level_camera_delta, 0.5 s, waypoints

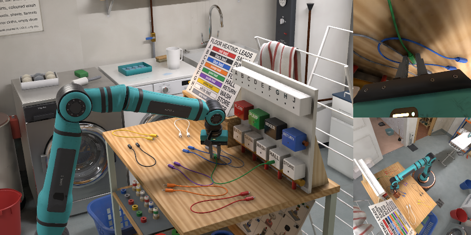R 126 915 1862, 4 97 26, -99 0 16, 20. Camera 932, -2 37 93, 100 4 0

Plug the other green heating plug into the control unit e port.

R499503500500500500480
